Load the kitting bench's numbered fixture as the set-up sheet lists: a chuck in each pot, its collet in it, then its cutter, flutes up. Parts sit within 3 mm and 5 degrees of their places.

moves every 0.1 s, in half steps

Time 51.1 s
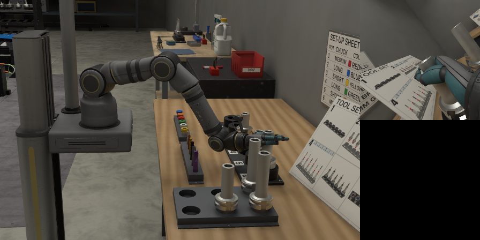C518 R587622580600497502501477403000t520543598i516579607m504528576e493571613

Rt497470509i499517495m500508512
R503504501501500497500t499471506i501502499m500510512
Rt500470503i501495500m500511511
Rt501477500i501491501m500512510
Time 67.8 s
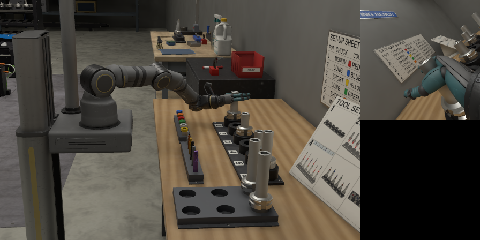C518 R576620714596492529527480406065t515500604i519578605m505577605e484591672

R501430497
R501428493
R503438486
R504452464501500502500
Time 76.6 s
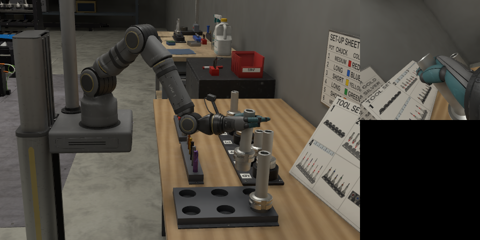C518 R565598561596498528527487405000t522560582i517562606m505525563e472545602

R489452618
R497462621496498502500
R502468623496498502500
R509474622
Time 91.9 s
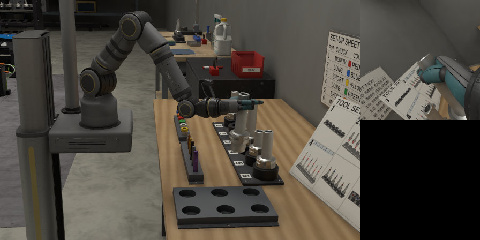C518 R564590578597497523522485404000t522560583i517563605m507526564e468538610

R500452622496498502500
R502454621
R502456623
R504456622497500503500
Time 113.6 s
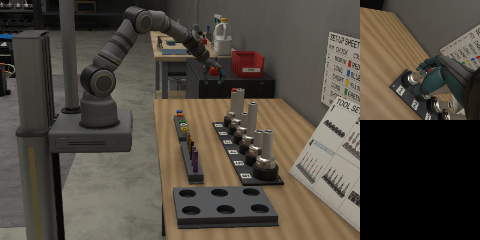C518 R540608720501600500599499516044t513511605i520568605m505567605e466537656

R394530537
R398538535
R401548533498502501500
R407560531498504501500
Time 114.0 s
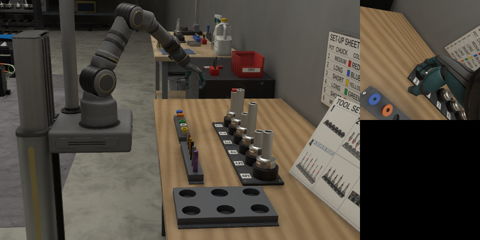C518 R520616727500600500599500514044t513511605i520568605m505567605e458534659

R416574527
R431584523501502502500
R451588517501502502500
R469580509
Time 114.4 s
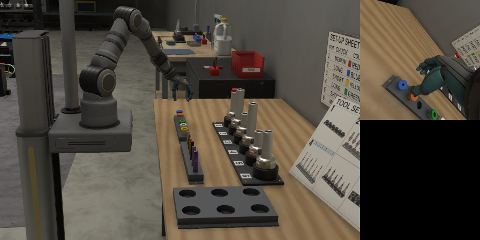C518 R508632731500600500599500512044t513511605i520568605m505567605e456537666

R486562504500502500500e511524526
R496538500
hold
R501504497
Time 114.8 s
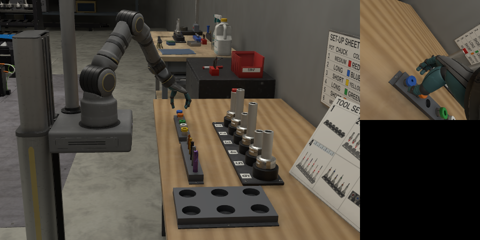C518 R506639732500600500599500511044t513511605i520568605m505567605e458541670

R501500497
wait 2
R501510497
R501520497
R501528497
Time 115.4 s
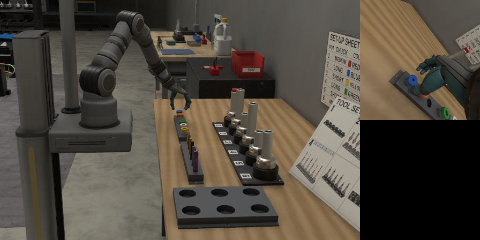C518 R506641731500600500599500511044t513511605i520568605m505567605e458542671

R502524499
R502516499
hold
hold
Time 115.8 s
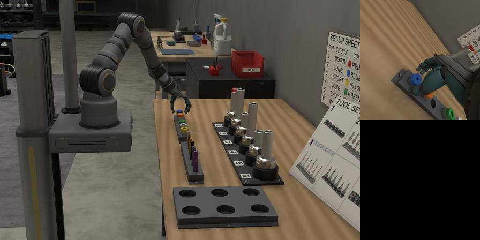C518 R507644731500600500599500511044t513511605i520568605m505567605e458544673

hold
Rt500505500i500495500m500495500
hold
Rt500505500i500495500m500495500
Rt500505500i500495500m500495500
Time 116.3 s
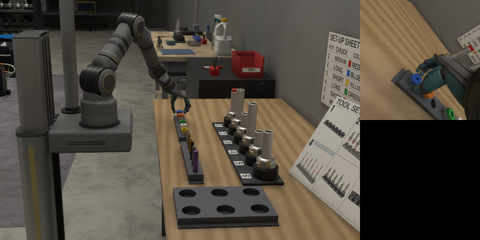C518 R507644731500600500599500511034t513515605i520562605m505562605e458544673

Rt500505500i500494500m500495500
Rt500505500i500494500m500495500
Rt500505500i500494500m500495500
Rt500505500i500494500m500495500
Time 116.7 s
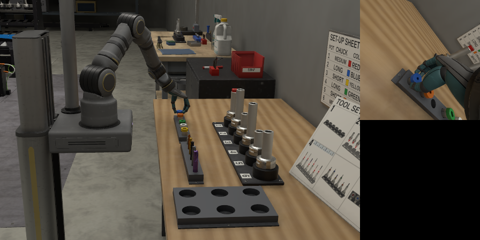C518 R507644731500600500599500511023t513520605i521556606m505556605e458544673

Rt500501500i499494500m501500500
Rt500504499i499498499m500499499
Rt500509498i499498499m500497499
Rt501511498i499498499
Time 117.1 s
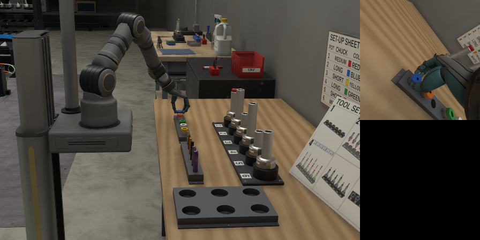C518 R507644731500600500599500511022t513521605i520555606m505556605e458544673

Rt501509498i499496499
Rt501509498i499495499m500495499
Rm500495498
hold
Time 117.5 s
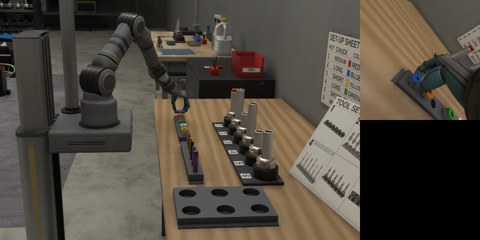C518 R507644731500600500599500511021t513521605i520555606m505556605e458544673

hold
R501484497t500510497
R501466497i500495498
R501448497
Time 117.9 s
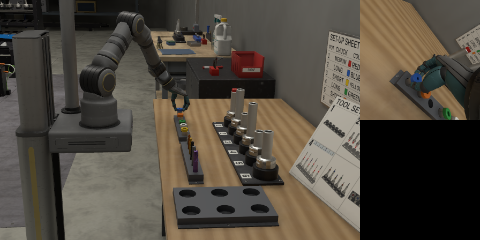C518 R507640731500600500599500511021t513521604i520554605m505556605e458542672

R503438497
R511422491500498500500t501511498i499495499m500495498
R519408483
R534400472
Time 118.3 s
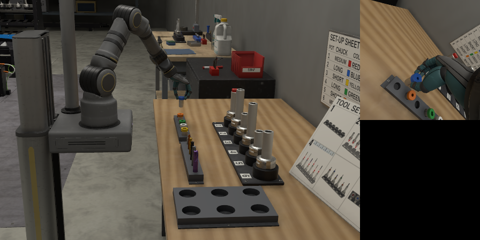C518 R509625730500600500599500512021t513522605i521554605m505556605e456536665

R547402463500498500500
R560408453i499494498m500494498
R570416444500498500500t501512497
R574426440500498500500
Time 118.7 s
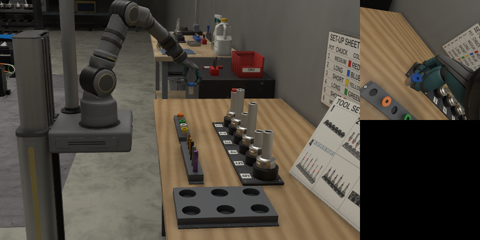C518 R521608721500600500599500513021t513522605i521554605m505556605e455531655

R580434438
R584442436500498500500
R587448433
R589454429500498500500
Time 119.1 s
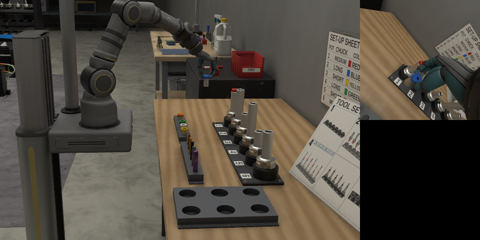C518 R536597709500600500599500515021t513522605i521554605m505556605e457529649

R591460428500498500500
R591466428500496500500
R590474427
R590480427
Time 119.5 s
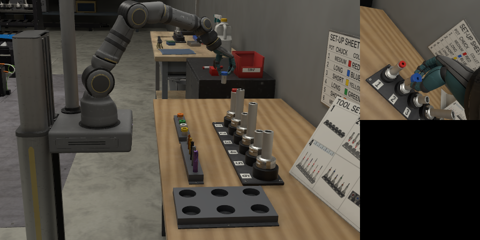C518 R554591695500600500599500517021t513522605i521554605m505556605e463531645

R588488430500498500500
R573498443
R555506455
R532512473501498497500t502512497
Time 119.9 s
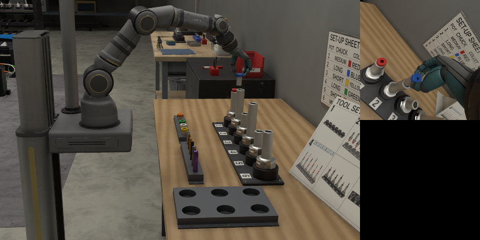C518 R567591685499600500598501518021t513522605i521554605m505556605e471536643

R514516487
R505512496
hold
hold
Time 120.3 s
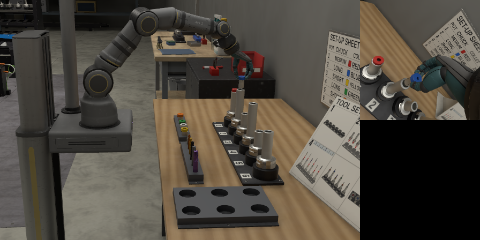C518 R568593684500600500598500518021t513522605i521554605m505555605e473537642

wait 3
R499506498
R498512496
R498514496
R501512497
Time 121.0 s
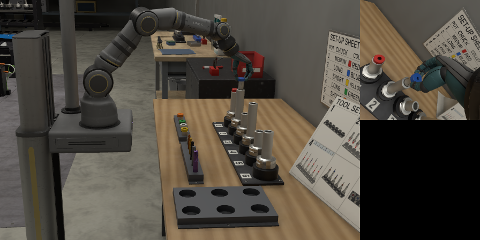C518 R568595684500600500598500518021t513522605i521554605m505555605e473537642

hold
hold
R499500498
hold
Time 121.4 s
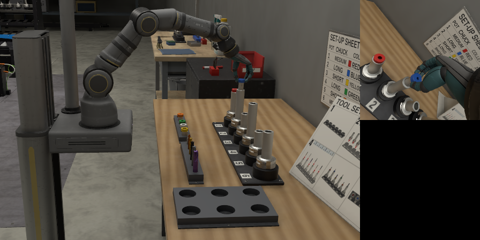C518 R568596684500600500598500518021t513522605i521554605m505555605e473537642

hold
R500508500
R500518500
R500526500
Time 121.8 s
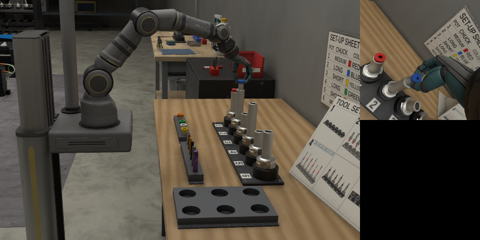C518 R568598684500600500598500518021t514522605i521554605m505555605e473537642

R499526498
R499526498
R499524498
R502516499
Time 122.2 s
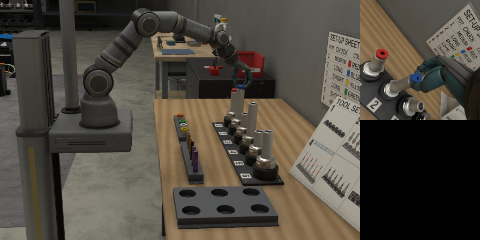C518 R568603684500600500598500518021t514522605i521554605m505555605e474538643

hold
hold
Rt501509498i499496499m499496499
Rt500503500i500499500m500499500
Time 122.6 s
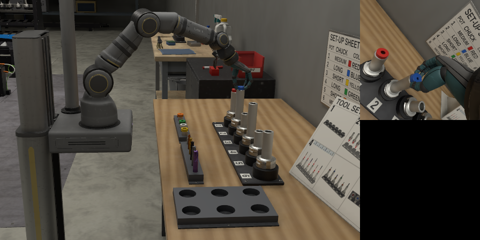C518 R568604684500600500598500518021t514521605i521554605m505555605e474538643

Rt500499500i500501500m500501500
Rt500499500i500501500
Rt500499500i500502500m500503500
Rt500498500i500503500
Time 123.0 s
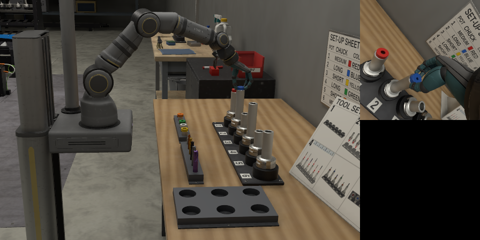C518 R568604684500600500598500518025t514519605i521556605m505557604e474538643

Rt500495500i500507500m500507501
Rt499490499i500511500m500511501
Rt499492499m500509500
Rt499496500i499505500m500505500
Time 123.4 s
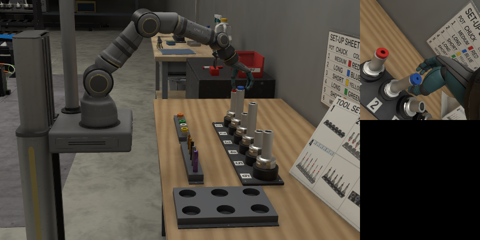C518 R568604684500600500598500518044t513511604i521566605m505567605e474538643

hold
Rt500501500
R499496498
R499484498
R498470501
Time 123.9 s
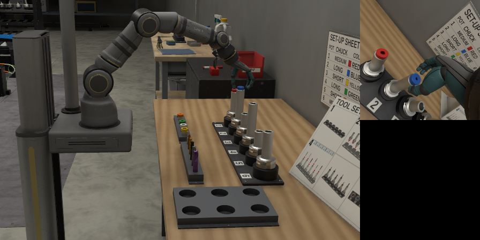C518 R568602684500600500598500518044t513511604i520567605m505567605e474538643

R494468507
R485474515500502500500
R465486535
R442496553
